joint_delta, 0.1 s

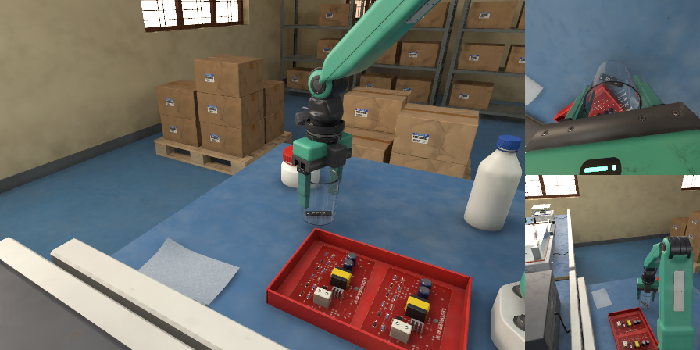R joints 13 20 116 44 10, 394 -90 84, 0 0 -100, -38 -92 0, 70. Camera 182 468 419, 47 -76 -44, -85 -52 -1

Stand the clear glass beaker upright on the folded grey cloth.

R456477455569544491
